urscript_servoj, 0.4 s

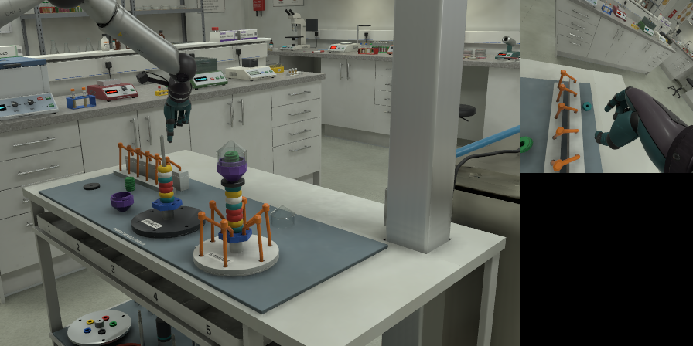R joints 5 72 1 54 46 52 -88, 701 76 137, -13 8 -99, 54 84 0, 27, tips 15 17 125, 15 76 125, 6 44 74, -10 40 66, -22 39 59. Torso joints 901. Base. Camera -159 -1251 486, 64 71 -29, 73 -68 -3
servoj([0.0817, 1.2524, 0.0208, 0.9404, 0.8043, 0.9086, -1.5290])
rq_move(183)
set_thumb([0.015, 0.017, 0.125])
set_index([0.015, 0.076, 0.125])
set_middle([0.006, 0.044, 0.074])
set_ring([-0.010, 0.040, 0.066])
set_little([-0.022, 0.039, 0.059])
set_torso([0.901])
set_base([0.000, 0.000, 0.0000])

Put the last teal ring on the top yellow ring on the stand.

servoj([-0.0279, 1.4347, 0.0626, 0.7825, 0.7865, 0.8405, -1.5098])
rq_move(181)
set_little([-0.021, 0.039, 0.059])
set_base([0.000, 0.000, 0.0001])
